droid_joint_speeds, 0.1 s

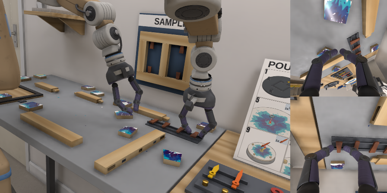R joints 85 14 -107 45 -61 4 24, 557 -245 847, 20 4 -98, -19 98 0, 24, tips 0 -21 146, 0 20 146. L joints 90 -6 -110 71 -47 -4 -25, 451 -67 884, 22 -37 -90, 94 -18 30, 4, tips 0 11 146, 0 -10 147. Torso joints 528. Base. Camera -17 -564 1125, 70 66 -28, 71 -70 10

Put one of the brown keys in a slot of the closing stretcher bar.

[-0.05, -0.04, -0.03, -0.11, 0.05, 0.03, -0.04, 0.80, 0.000, 0.000, 0.000, 0.000, 0.000, 0.000, 0.00, 0.00, 0.00, 0.00, 0.00, 0.00, 0.00, 0.97, 0.000, 0.000, 0.000, 0.000, 0.000, 0.000, 0.000, 0.000, 0.000, 0.00]
